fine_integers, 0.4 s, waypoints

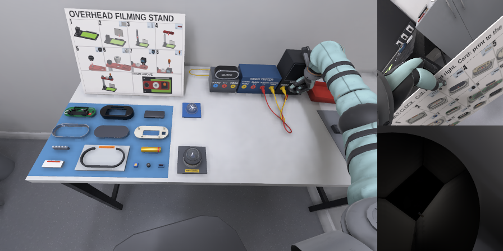R 556 -598 833, 25 43 -87, -21 -85 -48, 0, tips 13 34 90, 16 42 92, 6 38 53. L -127 631 768, 0 -1 -100, 0 -100 1, 0, tips 12 -38 103, 17 -48 105, 3 -48 105. Base. Head -14 46. Camera 154 -20 1318, 55 -17 -82, -24 -97 4
55569,-59823,83263,-26226,3729,-2682,0,1345,3384,9029,1623,4200,9172,553,3783,5299,-12728,63076,76780,31299,-77,-70,0,1218,-3813,10333,1703,-4753,10454,258,-4779,10502,0,0,0,-2495,7980

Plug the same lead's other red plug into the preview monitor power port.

55219,-59823,83254,-26238,3721,-2698,0,1667,4824,8136,1928,2803,8104,552,3710,5349,-12726,63105,76847,31324,-81,-43,0,1651,-6237,9025,1640,-3026,9603,319,-3883,10058,-1,5,1,-2490,7981
